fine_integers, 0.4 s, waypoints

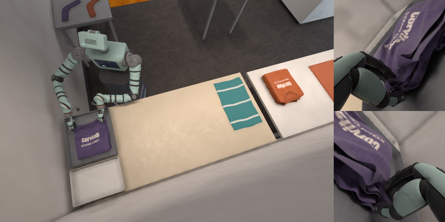R 662 -225 38, 29 8 -95, 92 24 30, 26, tips 13 20 104, 18 59 105, 3 59 105. L 560 -1 38, 30 7 -95, -93 -21 -30, 26, tips 13 -20 105, 18 -59 105, 3 -59 105. Base. Camera 902 592 1430, -34 -2 -94, -13 99 3
66247,-22520,3815,17887,23236,3588,2597,1254,2015,10433,1791,5880,10492,332,5864,10509,55993,-72,3850,-22533,18076,-2806,2597,1288,-2008,10457,1767,-5860,10528,306,-5870,10507,0,0,0

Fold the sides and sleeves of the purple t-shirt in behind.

63747,-23370,4186,18939,24335,1190,3734,1254,1415,10433,1795,6482,10499,328,6558,10514,53424,-937,4171,-23918,19093,-859,3780,1288,-1409,10457,1767,-6460,10528,307,-6470,10507,-21,-7,0
